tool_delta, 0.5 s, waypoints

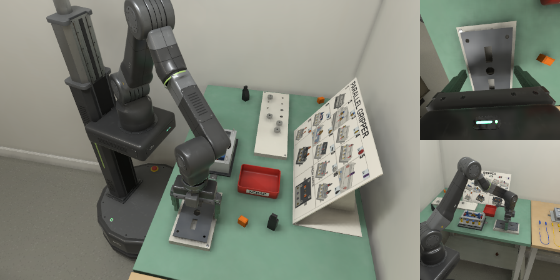R -42 732 491, 0 100 0, 98 0 -21, 110. Base. Camera 774, 0 68 73, 100 1 0

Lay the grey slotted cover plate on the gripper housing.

R500501504500500500460
